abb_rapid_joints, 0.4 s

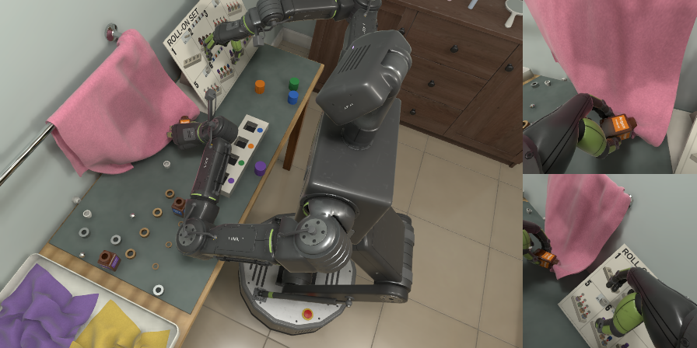R joints 88 92 -80 126 -107 54 -149, 433 -353 999, 17 3 -99, 97 17 17, 60, tips 15 9 124, 24 84 125, 7 85 125, -10 40 66, -21 39 60. L joints 58 5 -78 100 11 -87 122, 489 -134 879, 26 -54 -80, -90 -44 0, 32, tips 15 -23 124, 23 -69 125, 7 -70 125, -10 -41 57, -22 -41 51. Torso joints 381. Base. Camera 141 491 1836, 7 -49 -87, -97 -25 6
T_ROB_R: MoveAbsJ [88.0,92.0,-80.4,126.1,-107.2,53.9,-149.5], vmax, fine, tool0;
T_ROB_R: g_MoveTo 60.3;
T_ROB_R: Set_thumb [15.3,9.2,124.2];
T_ROB_R: Set_index [24.1,84.3,125.1];
T_ROB_R: Set_middle [6.7,84.7,125.2];
T_ROB_R: Set_ring [-9.8,40.2,66.2];
T_ROB_R: Set_little [-20.9,38.7,59.7];
T_ROB_L: MoveAbsJ [57.5,4.5,-77.8,99.6,10.8,-87.4,121.8], vmax, fine, tool0;
T_ROB_L: g_MoveTo 31.8;
T_ROB_L: Set_thumb [15.1,-22.6,124.1];
T_ROB_L: Set_index [23.1,-69.0,125.2];
T_ROB_L: Set_middle [7.0,-69.9,124.7];
T_ROB_L: Set_ring [-9.9,-41.3,56.6];
T_ROB_L: Set_little [-21.6,-40.9,51.1];
Set_torso [380.9];
Set_base [0.0,0.0,0.0];

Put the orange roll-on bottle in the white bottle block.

T_ROB_R: MoveAbsJ [88.0,92.0,-80.3,126.1,-107.2,54.0,-149.5], vmax, fine, tool0;
T_ROB_R: Set_thumb [15.3,9.3,124.2];
T_ROB_R: Set_index [23.9,84.9,125.0];
T_ROB_R: Set_middle [6.7,85.0,124.9];
T_ROB_R: Set_ring [-9.9,40.3,65.5];
T_ROB_R: Set_little [-20.6,38.6,59.8];
T_ROB_L: MoveAbsJ [62.1,4.3,-73.5,104.6,15.9,-94.4,119.8], vmax, fine, tool0;
T_ROB_L: g_MoveTo 17.1;
T_ROB_L: Set_thumb [18.2,-56.5,112.2];
T_ROB_L: Set_index [20.9,-49.4,119.1];
T_ROB_L: Set_middle [6.1,-53.4,118.7];
T_ROB_L: Set_ring [-10.0,-43.2,55.7];
T_ROB_L: Set_little [-21.6,-41.8,51.2];
